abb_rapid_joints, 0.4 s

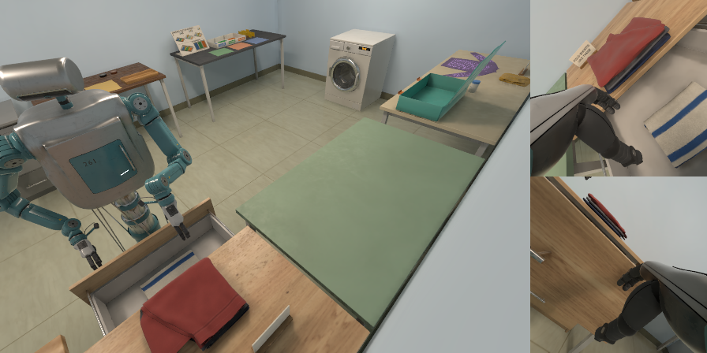R joints -32 33 -34 97 -93 -38 121, 231 -243 711, 43 0 -90, 90 1 43, 84, tips 15 -3 124, 21 96 125, 4 96 125. L joints 28 12 -38 104 6 -91 40, 464 99 883, -14 0 -99, -99 -1 14, 83, tips 15 2 124, 21 -96 125, 4 -96 125. Torso joints 371. Base. Camera 1231 -15 1745, -58 46 -67, 67 74 -7
T_ROB_R: MoveAbsJ [-31.6,33.2,-33.9,97.0,-92.8,-38.1,121.0], vmax, fine, tool0;
T_ROB_R: g_MoveTo 83.5;
T_ROB_R: Set_thumb [15.0,-2.5,123.9];
T_ROB_R: Set_index [20.8,95.8,125.1];
T_ROB_R: Set_middle [3.7,96.2,125.3];
T_ROB_L: MoveAbsJ [27.5,12.3,-37.8,103.8,5.6,-91.4,39.7], vmax, fine, tool0;
T_ROB_L: g_MoveTo 83.1;
T_ROB_L: Set_thumb [15.1,2.0,124.2];
T_ROB_L: Set_index [20.8,-96.1,125.4];
T_ROB_L: Set_middle [3.8,-96.2,125.2];
Set_torso [370.7];
Set_base [0.0,0.0,0.0];

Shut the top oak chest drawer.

T_ROB_R: MoveAbsJ [-30.9,33.1,-34.3,95.9,-93.5,-38.1,122.3], vmax, fine, tool0;
T_ROB_R: g_MoveTo 83.9;
T_ROB_R: Set_thumb [15.1,-2.7,123.8];
T_ROB_R: Set_index [20.5,96.2,124.8];
T_ROB_R: Set_middle [3.8,96.5,124.9];
T_ROB_L: g_MoveTo 83.2;
T_ROB_L: Set_thumb [15.3,2.5,124.1];
T_ROB_L: Set_index [20.6,-96.2,125.1];
T_ROB_L: Set_middle [3.8,-96.3,125.1];
Set_base [0.0,0.2,0.0];
